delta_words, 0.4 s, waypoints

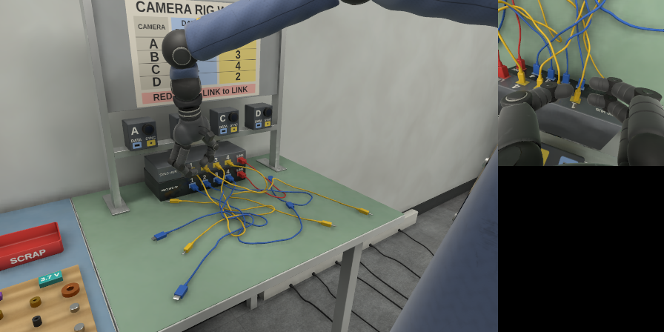R -151 386 916, 3 97 23, -70 19 -68, 23, tips 0 -24 159, 15 22 160, -15 22 160. Base. Camera 1296, 1 38 93, 100 -2 0

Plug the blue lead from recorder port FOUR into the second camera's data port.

R right 3 up 11 near 56 tipnear 10 ccw 28 tipleft 4 open 1t500500500i500500500m500500500 B500500501
